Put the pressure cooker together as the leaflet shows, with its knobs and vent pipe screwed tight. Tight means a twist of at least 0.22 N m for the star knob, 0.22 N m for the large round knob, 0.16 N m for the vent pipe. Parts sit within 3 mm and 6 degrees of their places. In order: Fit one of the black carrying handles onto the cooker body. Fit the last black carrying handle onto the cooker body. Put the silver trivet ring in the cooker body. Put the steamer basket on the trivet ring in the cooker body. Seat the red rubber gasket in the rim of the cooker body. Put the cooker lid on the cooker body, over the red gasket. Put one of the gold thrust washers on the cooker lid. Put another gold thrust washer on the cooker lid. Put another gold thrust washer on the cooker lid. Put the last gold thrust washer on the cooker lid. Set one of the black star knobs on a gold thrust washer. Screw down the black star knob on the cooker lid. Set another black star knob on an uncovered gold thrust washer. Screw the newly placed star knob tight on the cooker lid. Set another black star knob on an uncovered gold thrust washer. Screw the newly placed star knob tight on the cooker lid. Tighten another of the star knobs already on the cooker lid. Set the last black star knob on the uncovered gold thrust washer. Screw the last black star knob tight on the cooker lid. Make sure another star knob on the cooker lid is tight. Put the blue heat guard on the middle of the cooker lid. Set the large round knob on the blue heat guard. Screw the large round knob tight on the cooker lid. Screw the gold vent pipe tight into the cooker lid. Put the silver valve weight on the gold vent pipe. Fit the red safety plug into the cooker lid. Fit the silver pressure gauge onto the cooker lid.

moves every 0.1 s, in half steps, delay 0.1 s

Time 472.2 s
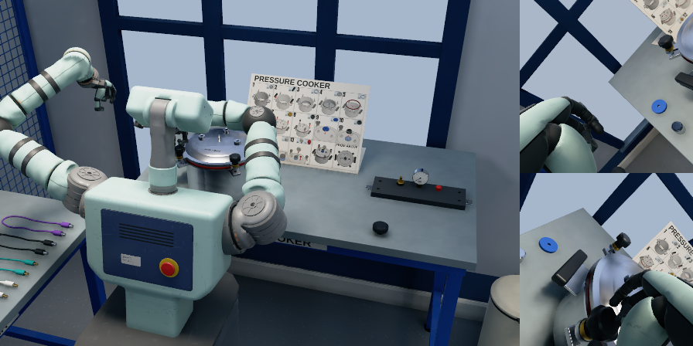C531 R438721651501600500531499595028t512511591i513567591m505537562e501676606 L383694670500600500469500405028t513489591i513433592m506463562e327679600

R501498498501452502500
R499498498501484502500
hold
R499498496500500500500t501503500i500497500
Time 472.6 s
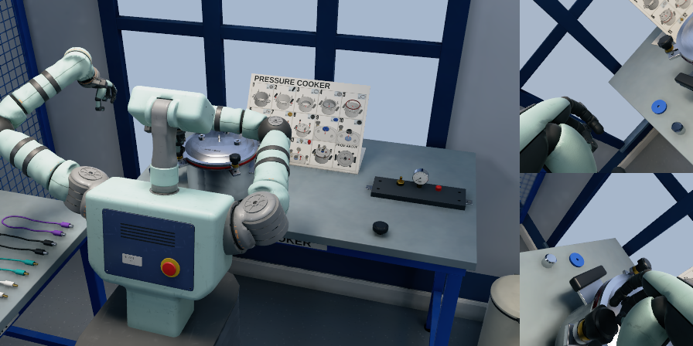C531 R438721651500600501502499600028t512511591i513567591m505537562e511684608 L384693670500600500469500405028t513489591i513433592m506463562e327679600

Rt501505500i500495500
Rt501505500i501495500
R503496497i501495500
Ri501495500
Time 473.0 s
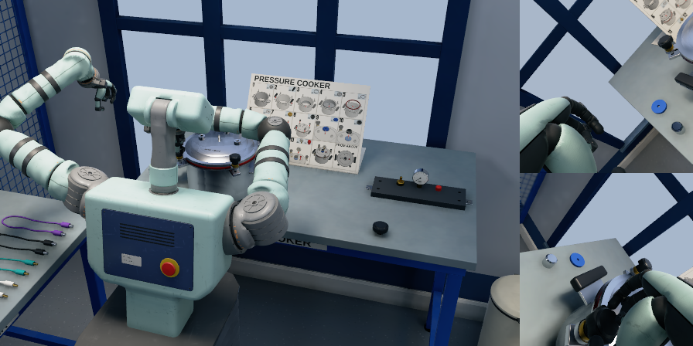C531 R438721651500600501502499600021t513516591i514563591m505537562e511684608 L384694670500600500469500405028t513489591i513433592m506463562e327679600

Rt499497500i500495500
Rt500502499i501496498
Rt501512497i502488495m500500498
Rt502521493i504481490m500500497
Rt502521492i504480489
